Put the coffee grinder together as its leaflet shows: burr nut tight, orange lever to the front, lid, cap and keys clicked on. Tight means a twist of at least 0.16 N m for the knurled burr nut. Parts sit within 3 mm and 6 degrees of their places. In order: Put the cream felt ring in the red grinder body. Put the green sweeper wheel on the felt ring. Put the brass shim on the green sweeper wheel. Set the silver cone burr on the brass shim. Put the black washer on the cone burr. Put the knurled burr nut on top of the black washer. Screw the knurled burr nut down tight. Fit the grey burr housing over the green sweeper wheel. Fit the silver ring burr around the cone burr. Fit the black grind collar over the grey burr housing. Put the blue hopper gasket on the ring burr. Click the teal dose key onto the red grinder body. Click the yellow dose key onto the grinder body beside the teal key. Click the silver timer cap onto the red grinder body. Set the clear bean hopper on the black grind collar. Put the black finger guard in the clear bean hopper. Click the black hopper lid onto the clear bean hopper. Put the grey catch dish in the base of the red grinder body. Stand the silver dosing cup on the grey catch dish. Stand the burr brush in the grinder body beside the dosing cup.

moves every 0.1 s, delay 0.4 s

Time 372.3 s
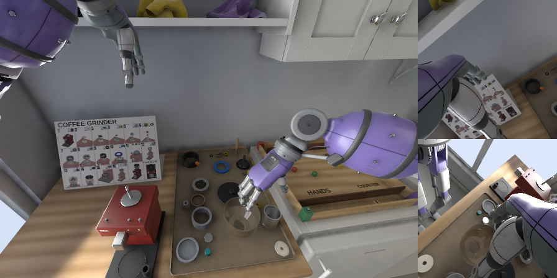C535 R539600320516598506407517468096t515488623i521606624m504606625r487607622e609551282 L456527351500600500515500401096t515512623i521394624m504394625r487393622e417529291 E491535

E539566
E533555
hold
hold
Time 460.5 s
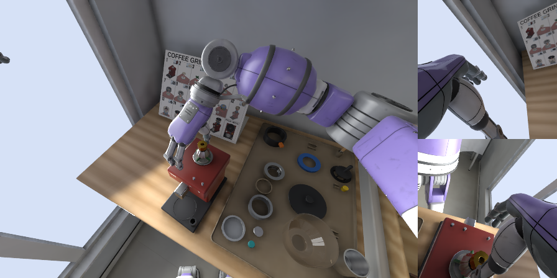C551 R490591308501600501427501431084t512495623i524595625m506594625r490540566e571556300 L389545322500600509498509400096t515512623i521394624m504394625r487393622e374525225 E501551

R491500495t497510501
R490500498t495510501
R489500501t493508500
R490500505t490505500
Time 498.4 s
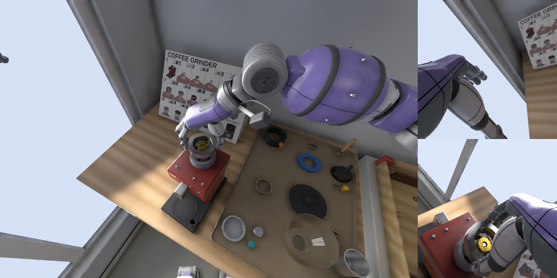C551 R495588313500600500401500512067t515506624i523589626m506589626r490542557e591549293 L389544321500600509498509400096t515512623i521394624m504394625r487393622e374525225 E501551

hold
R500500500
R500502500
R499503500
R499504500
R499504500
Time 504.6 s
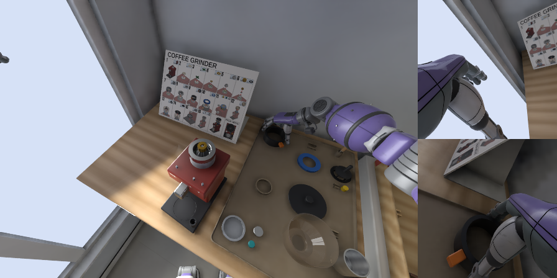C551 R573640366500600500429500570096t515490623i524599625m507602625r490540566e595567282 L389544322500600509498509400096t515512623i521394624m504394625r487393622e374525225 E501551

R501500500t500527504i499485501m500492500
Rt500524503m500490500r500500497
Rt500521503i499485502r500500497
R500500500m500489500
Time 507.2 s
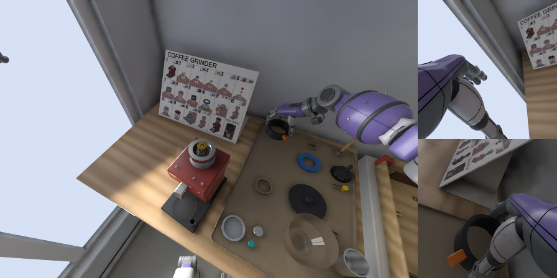C551 R573629366500600500429500570088t515494625i524598625m507598625r490543556e600562280 L389545322500600509498509400096t515512623i521394624m504394625r487393622e374525225 E501551

B452468499
B454470499
B459474499
B468480499
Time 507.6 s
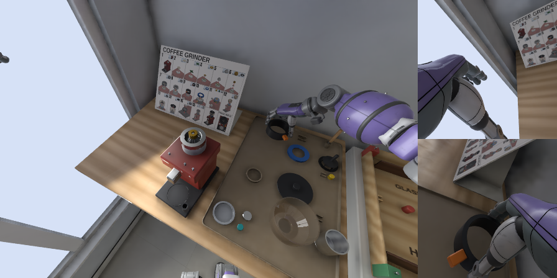C551 R573629366500600500429500570089t515494625i524598625m507598625r490543556e600562281 L389544322500600509498509400096t515512623i521394624m504394625r487393622e374525225 E501551

B479486500
B492494500
hold
hold
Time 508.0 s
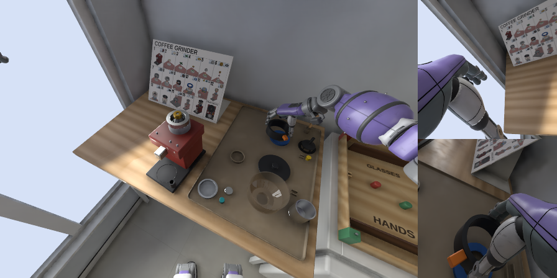C551 R573629366500600500429500570089t515493625i524597625m507598625r490543556e598562283 L389544322500600509498509400096t515512623i521394624m504394625r487393622e372525227 E501551

hold
hold
hold
hold
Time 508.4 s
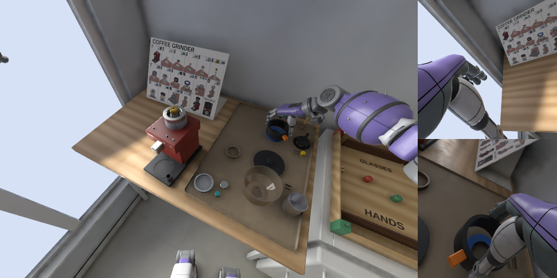C551 R573629366500600500429500570089t515493625i524597625m507598625r490543556e600562280 L389544322500600509498509400096t515512623i521394624m504394625r487393622e374525224 E501551

hold
hold
hold
R490490499500502500500
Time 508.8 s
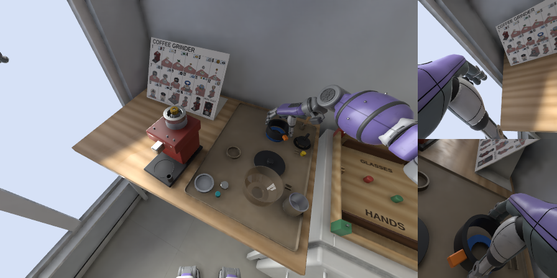C551 R573629366500600500429500570089t515493625i524597625m507598625r490543556e600562281 L389544322500600509498509400096t515512623i521394624m504394625r487393622e374525225 E501551

R479481498500504500500
R469472495500507500500
R463467492500508500500t499519503i499485502
R461463491500509500500
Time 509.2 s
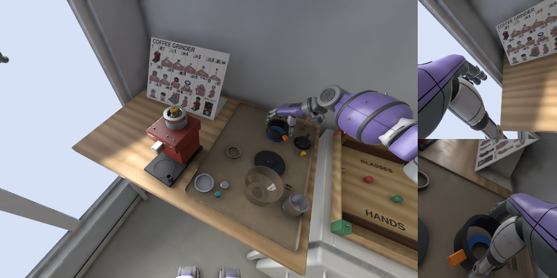C551 R571628366500600500430500571089t515493625i524597625m506598625r490543556e600561280 L389544322500600509498509400096t515512623i521394624m504394625r487393622e374525225 E501551

R461462493500510501500
R461462493500510501500
R460462493500510501500
R458463493499510500500
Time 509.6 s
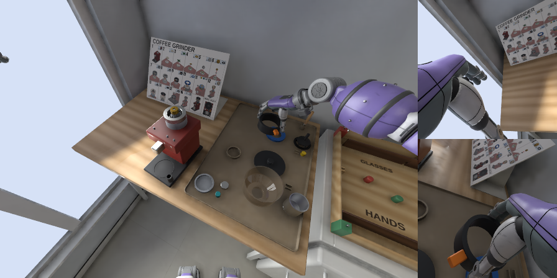C551 R559616363501600500436500577089t514493625i524597625m507598625r490543556e604557279 L389544322500600509498509400096t515512623i521394624m504394625r487393622e374525225 E501551

R457465494499510500500t502519503e485488519
R456468494500510500500e481488521
R454470493500511501500e476490523
R452474493500510501500e470492524
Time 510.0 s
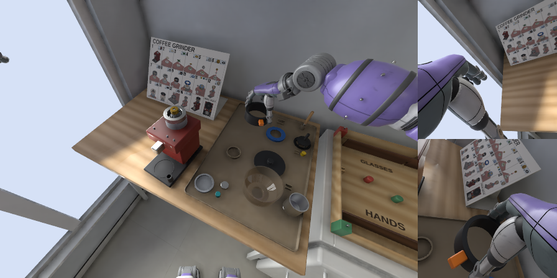C551 R542600360500600501449499586089t513493625i524597625m507598625r490543556e604551282 L389544322500600509498509400096t515512623i521394624m504394625r487393622e374525225 E501551

R450478493500510500500e465492525
R451482494500509500500e461492525
R450485493499509500500e458493523
R448486493500509500500e453493521
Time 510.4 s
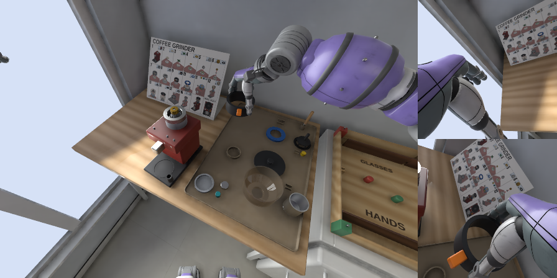C551 R523587357500600501463499593088t514494625i524597625m507597626r490543556e596547290 L389544322500600509498509400096t515512623i521394624m504394625r487393622e374525225 E501551

R446486494500509500500e448491519
R445491494500509500500e445492515
R445494494500510500500e443493511
R454505494501510500500
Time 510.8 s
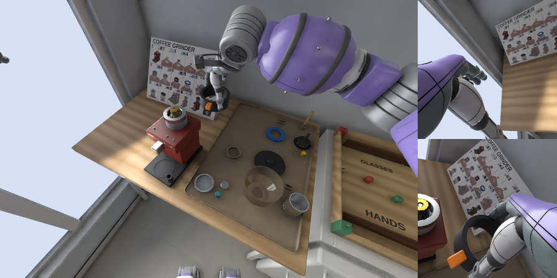C551 R498578354500600500478500597088t514494625i524597625m507597626r490543556e574543303 L389544322500600509498509400096t515512623i521394624m504394625r487393622e374525225 E501551

R465517494501509500500
R481522496500505500500
R494520499500502500500
R501513500
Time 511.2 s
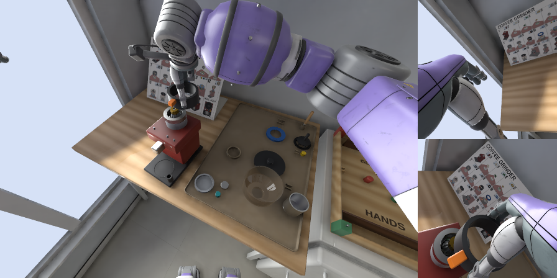C551 R476577352500600500492500600088t514494625i524597625m507597626r490543556e551541308 L389544322500600509498509400096t515512623i521394624m504394625r487393622e374525225 E501551

R502505500
R501501500
Rt502518503
hold
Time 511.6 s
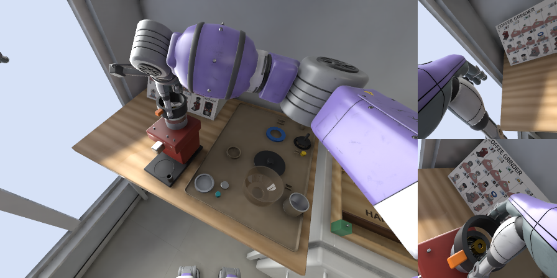C551 R471585351500600500497500600088t514494625i524597625m507597626r490543556e545545307 L389544322500600509498509400096t515512623i521394624m504394625r487393622e374525225 E501551

hold
hold
R500500500
hold
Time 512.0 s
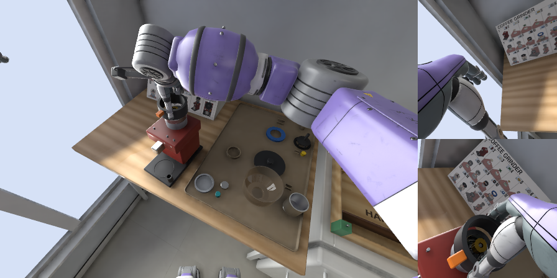C551 R471585351500600500497500600088t515494625i524597625m507597626r490543556e546545307 L389544322500600509498509400096t515512623i521394624m504394625r487393622e374525225 E501551

hold
R500501501499500500500
R500501502496500500500
R501501503493500500500
R502500504493500500500t500518503
R501501503495500500500
R501504502
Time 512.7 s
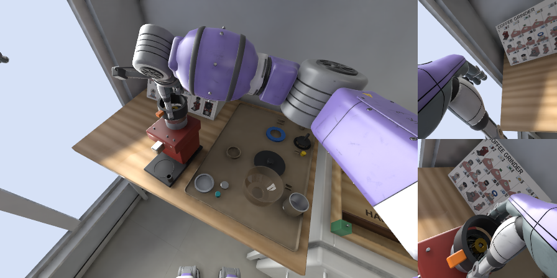C551 R471586351500600499497501600088t516493625i524597625m507597626r490543556e545545307 L389544322500600509498509400096t515512623i521394624m504394625r487393622e374525225 E501551

R501504500
R501503499
R500501498
R500501497501500500500
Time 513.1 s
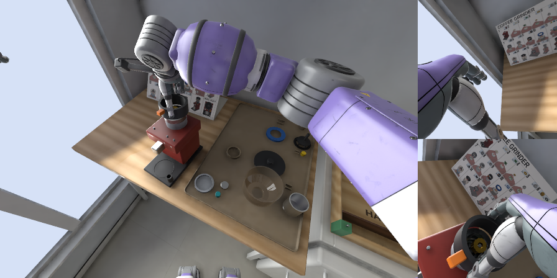C551 R472586352500600490497510599088t515493625i524597626m507597626r490543556e544545307 L389544322500600509498509400096t515512623i521394624m504394625r487393622e374525225 E501551

R501501497503500500500
R501502497505500500500
R500503497505500500500
R500503498505500500500e504500500
